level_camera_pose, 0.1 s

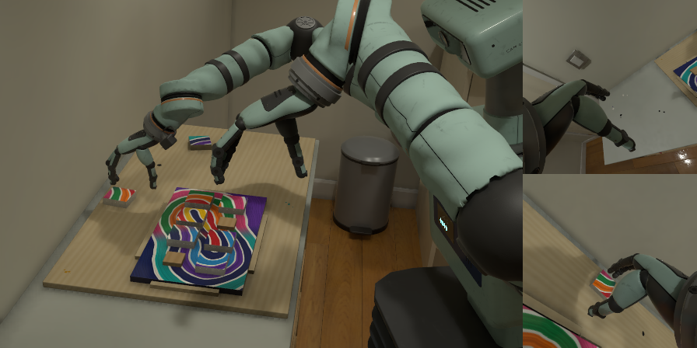R -215 634 1175, 2 100 -1, -98 2 21, 67, tips 13 0 105, 18 79 105, 4 79 105. L 20 369 725, 0 100 0, 99 0 14, 81, tips 13 10 103, 18 -89 104, 3 -90 105. Base. Camera 1565, 3 46 89, 100 -6 0
R446659544502600499402502521067t500500500i500500500m500500500 L505592431500600500599500514081t500500500i500500500m500500500 B500500500

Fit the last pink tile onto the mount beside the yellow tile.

R438661548500600500403500523067
